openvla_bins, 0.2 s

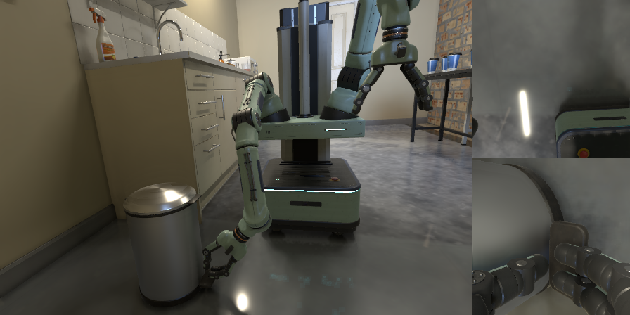R -93 407 930, -59 75 30, 77 64 -8, 4, tips 0 -14 177, 15 12 178, -15 12 178. L 454 -153 744, 7 97 24, -97 1 26, 152, tips 0 92 177, 15 -91 178, -15 -91 178. Camera 686, -7 -97 -24

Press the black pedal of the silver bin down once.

129 133 129 128 128 128 6 128 128 128 128 128 128 128 128 128 128 128 128 128 128 128 255 128 128 128 128 128 128 128 128 128
